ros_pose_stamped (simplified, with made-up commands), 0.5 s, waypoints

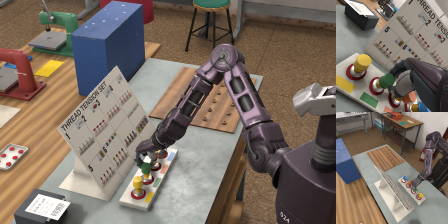R 262 -520 80, 0 -1 -100, 55 -83 1, 12, tips 5 28 102, 20 55 105, 5 50 103, -9 36 47, -18 35 43. Base. Camera 859 538 1127, -45 -69 -57, -83 55 -2
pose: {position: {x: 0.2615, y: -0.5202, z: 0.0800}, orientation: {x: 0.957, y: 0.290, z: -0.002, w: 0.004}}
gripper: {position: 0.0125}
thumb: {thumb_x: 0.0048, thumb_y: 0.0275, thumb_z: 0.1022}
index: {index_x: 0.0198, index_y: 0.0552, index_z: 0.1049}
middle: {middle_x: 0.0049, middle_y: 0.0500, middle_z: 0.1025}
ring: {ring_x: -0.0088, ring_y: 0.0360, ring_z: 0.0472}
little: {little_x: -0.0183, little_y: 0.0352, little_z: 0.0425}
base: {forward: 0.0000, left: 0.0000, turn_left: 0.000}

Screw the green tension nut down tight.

pose: {position: {x: 0.2654, y: -0.5151, z: 0.0810}, orientation: {x: 0.957, y: 0.291, z: 0.000, w: 0.002}}
gripper: {position: 0.0278}
thumb: {thumb_x: 0.0107, thumb_y: 0.0168, thumb_z: 0.1041}
index: {index_x: 0.0198, index_y: 0.0632, index_z: 0.1055}
middle: {middle_x: 0.0049, middle_y: 0.0637, middle_z: 0.1056}
ring: {ring_x: -0.0083, ring_y: 0.0335, ring_z: 0.0523}
little: {little_x: -0.0178, little_y: 0.0337, little_z: 0.0471}
base: {forward: 0.0000, left: 0.0001, turn_left: 0.001}
